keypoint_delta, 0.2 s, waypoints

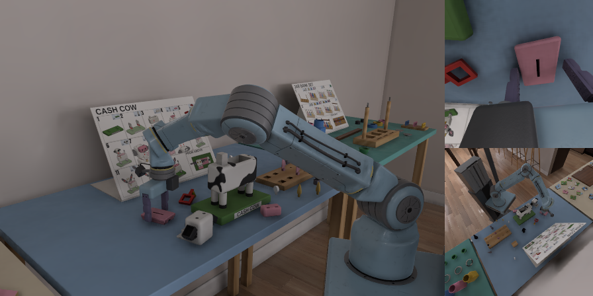R -155 438 952, 2 100 0, -43 0 -90, 66. Base. Camera 461, 0 27 96, 100 -2 0

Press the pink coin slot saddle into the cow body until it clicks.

R500500499499500500499500500 B500500500
